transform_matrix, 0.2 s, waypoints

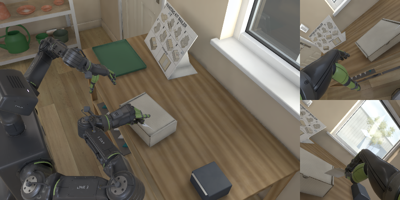R 456 -106 1004, 69 -5 -72, 73 6 69, 0, tips 15 28 123, 20 39 121, 4 43 123, -12 47 121, -28 90 109. L 406 167 975, 1 0 -100, -100 -9 -1, 96, tips 15 12 123, 21 -105 124, 4 -106 125, -13 -107 122, -28 -105 102. Base. Camera 138 -763 1843, 34 62 -71, 88 -47 2
right matrix: -0.010 0.726 0.688 0.456 0.997 0.058 -0.047 -0.106 -0.075 0.686 -0.724 1.004; gripper: 0.000; thumb: 0.015 0.028 0.123; index: 0.020 0.039 0.121; middle: 0.004 0.043 0.123; ring: -0.012 0.047 0.121; little: -0.028 0.090 0.109
left matrix: 0.090 -0.996 0.007 0.406 -0.996 -0.090 0.001 0.167 0.000 -0.007 -1.000 0.975; gripper: 0.096; thumb: 0.015 0.012 0.123; index: 0.021 -0.105 0.124; middle: 0.004 -0.106 0.125; ring: -0.013 -0.107 0.122; little: -0.028 -0.105 0.102
base: 0.000 0.000 0.000

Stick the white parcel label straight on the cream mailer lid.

right matrix: 0.035 0.442 0.896 0.499 0.999 -0.030 -0.025 -0.047 0.015 0.897 -0.442 1.000; thumb: 0.016 0.031 0.122; index: 0.020 0.037 0.121; middle: 0.004 0.043 0.124; ring: -0.012 0.048 0.121; little: -0.027 0.090 0.109
left matrix: 0.077 -0.997 0.006 0.406 -0.997 -0.077 -0.002 0.167 0.002 -0.006 -1.000 0.975; index: 0.021 -0.106 0.124; ring: -0.013 -0.106 0.122; little: -0.028 -0.104 0.102
